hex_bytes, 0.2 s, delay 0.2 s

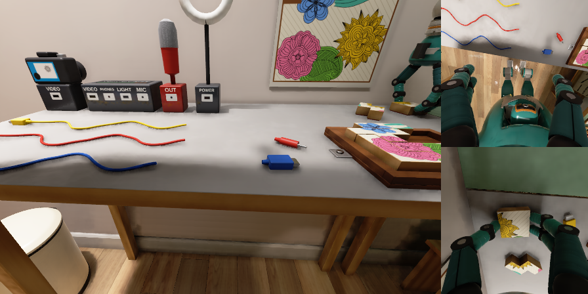R 488 103 458, 0 100 0, 6 0 -100, 46, tips 0 -32 145, 12 31 146, -12 31 146. L -67 -111 181, 0 100 0, 100 0 7, 126, tips 0 75 145, 12 -74 147, -12 -74 147. Base. Camera 909, 0 45 89, 100 0 0

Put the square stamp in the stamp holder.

7F28176C98007F180DC01800800800800800800800800800800800800800800800000800800800800800800800800800800800800
